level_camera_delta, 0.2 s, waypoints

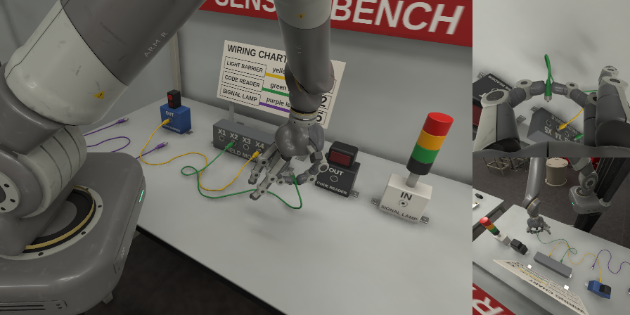R 154 474 594, 1 100 0, -99 1 -15, 7, tips 0 -21 158, 30 102 174, 0 9 159, -30 95 176. Base. Camera 568, 2 56 83, 100 -3 0

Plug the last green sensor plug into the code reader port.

R583530514499557496493t500515492i500506496m500478486r500500500 B500500500
